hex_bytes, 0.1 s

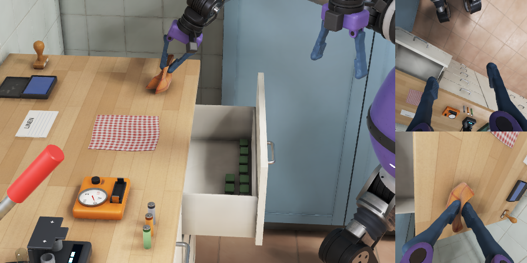R -75 776 1597, -46 89 3, -88 -46 6, 4. L 296 592 1237, 0 100 0, 66 0 -75, 100. Camera 1103, 0 52 85, 100 -1 0

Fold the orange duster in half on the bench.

80278F81E7337FF803FFF800800800800800800000
